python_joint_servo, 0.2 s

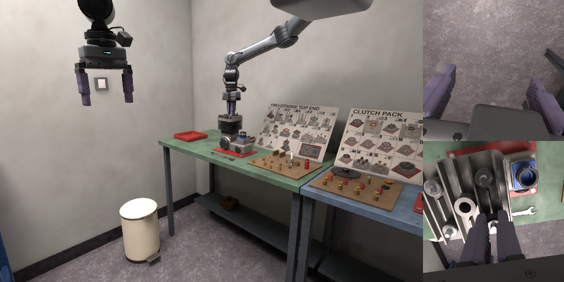R joints 64 33 -85 59 -70 -14 24, 554 -295 226, 0 0 -100, -100 2 0, 14. L joints 8 84 -22 117 -80 -11 118, 325 458 361, 0 0 -100, 0 -100 0, 94. Torso joints 699. Base. Camera -265 686 403, 68 -68 -25, -71 -70 -1
right.servo_j([1.113, 0.578, -1.480, 1.027, -1.228, -0.238, 0.411])
right.gripper.move(0.014)
left.servo_j([0.143, 1.470, -0.386, 2.043, -1.399, -0.199, 2.053])
left.gripper.move(0.094)
torso.move(0.699)
base.move(0.000, 0.000, 0.000)

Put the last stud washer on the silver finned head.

right.servo_j([1.113, 0.575, -1.480, 1.023, -1.226, -0.237, 0.409])
right.gripper.move(0.029)
